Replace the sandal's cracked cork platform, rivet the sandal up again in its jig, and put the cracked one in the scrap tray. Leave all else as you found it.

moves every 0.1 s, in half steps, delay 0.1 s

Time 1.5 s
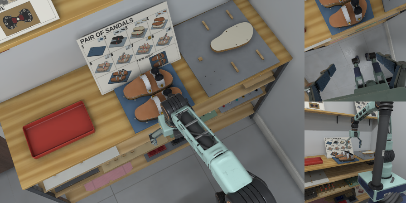C567 R508802342499600500594501535138e550704271

hold
B504499501
B513496504
B526493507
B539490510
B549487513
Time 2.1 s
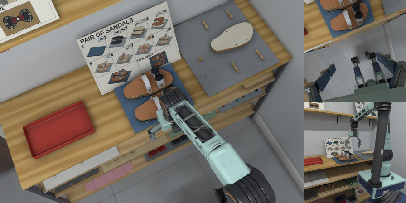C567 R506802349499600500593501536138e550704276

B555485515
B558485516
B561484516
B558485516
B551487514
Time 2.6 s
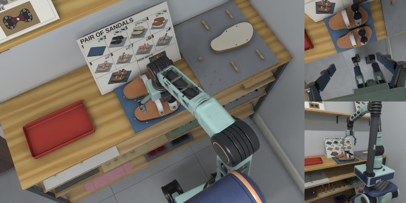C567 R497802379499600500591501542138e545704307

B543489512
B533491509
B520494506
B508498502
hold
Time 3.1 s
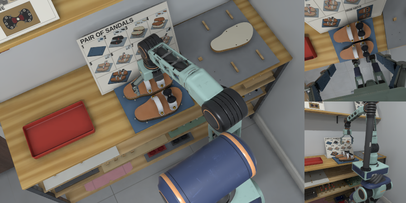C567 R490802396499600499589501545138e540704328

hold
hold
hold
hold
R505508493500500500460
R507516486500500500460
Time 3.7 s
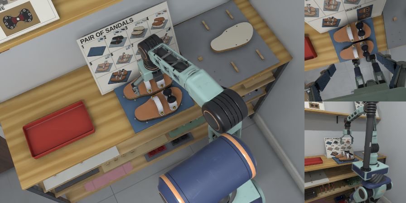C567 R490802395499600500589501545138e540704328

R511524481500500500460
R511528476500500500460
R512532475500500500460
R512532475500500500460
R512532475500500500460
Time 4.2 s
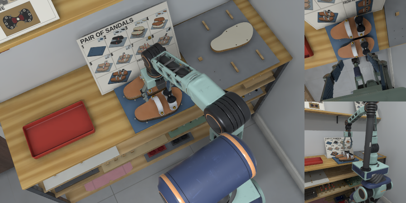C567 R493809389499600500589501545082e541703326

R511532473500498500460
R512534472
R512532475
R509526480
R505518486
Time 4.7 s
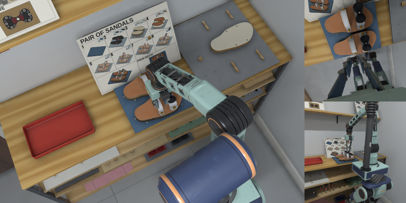C567 R496818382499600500589501545028e542703323

R502510494
hold
hold
hold
R502508501
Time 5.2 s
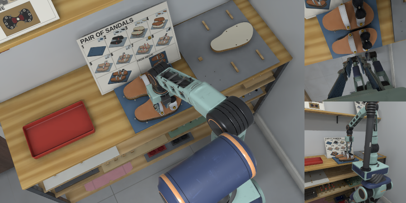C567 R497820380499600500589501545028e542703323

R503520499
R501530498
R498536499
R500540500
R503538499
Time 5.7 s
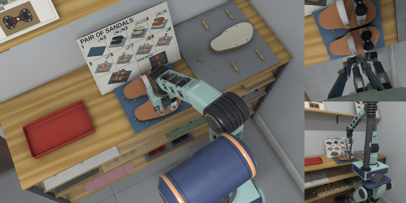C567 R497827380499600500589501546028e541703326

R503530499500502500500
R501520498
R501510498
hold
R500500500
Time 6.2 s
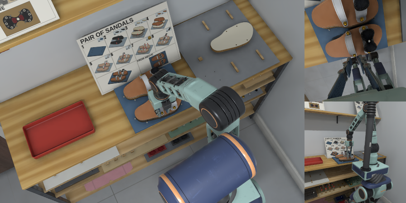C567 R498833380499600499589501545028e538704330

hold
hold
R500504500
R498508499
R498510499
R500512500
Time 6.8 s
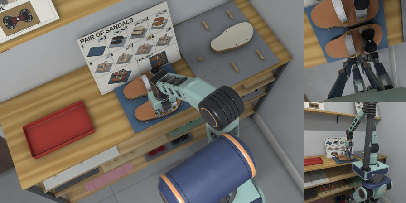C567 R497835380499600500589501545028e538704331

R502512501
R500510500
R500510500
R500510500
R499510502
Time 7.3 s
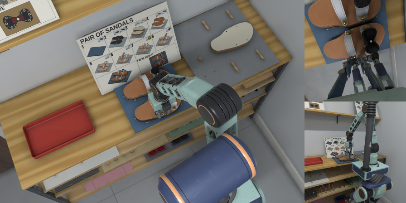C567 R497838380499600499589501545028e537705333

R500512500
R500512500
hold
hold
hold
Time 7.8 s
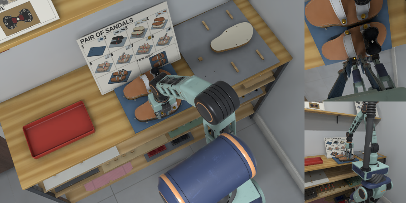C567 R497840380499600499589501545028e536706335

hold
R500500500499500502480
hold
hold
hold
hold
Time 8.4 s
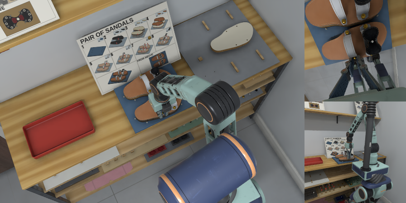C567 R497840380499600499589502545013e536706335

hold
R500500500500498500495
hold
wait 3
R500498500
R498496499
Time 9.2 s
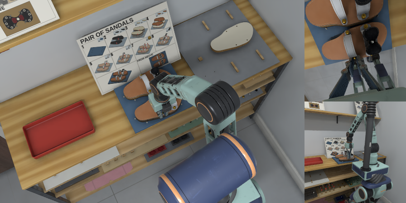C567 R497840380499600499589502545012e536706335

R498494499
R500494500
hold
R500496500
hold
hold
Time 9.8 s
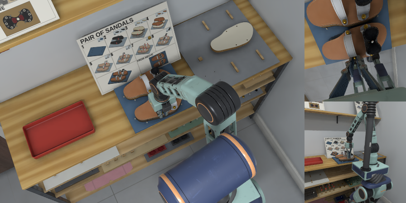C567 R497839380499600499589502545012e536705334

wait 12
R500498500500496500500
hold
R500498500502496501500
R502498501502494501500
R502498501500494500500
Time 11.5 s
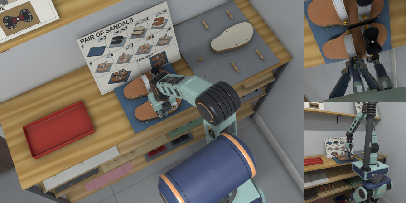C567 R497839380499600499588502548012e536705334

R500500500500496500500
R500500500501496498500
R500500500501496498500
R500500500500496500500
R500500500500494500500
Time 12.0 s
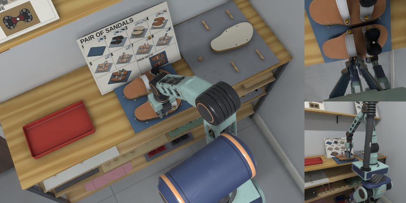C567 R497839380499600499586501551012e536705334

R502498501500494500500
R500498500500496500500
R501500498500496500500
hold
hold
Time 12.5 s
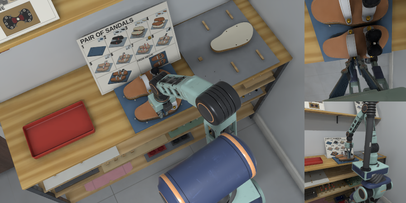C567 R497839380499600499583501555012e536705335

hold
R500498500500504500500
R500500500500508500500
R502500501500512500500
R502502501500514500500
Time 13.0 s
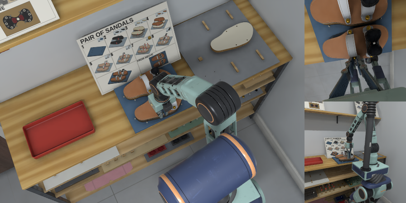C567 R497839380499600499585501552012e536705334

R502502501500512500500
R500502500501508498500
R499500502501506498500
R499500502500502500500
hold
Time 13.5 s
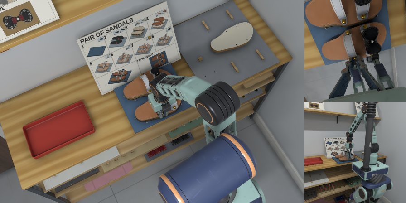C567 R497840380499600500589501545012e536706334

hold
R500498500500500500514
R500500500500500500506
R500500500
hold
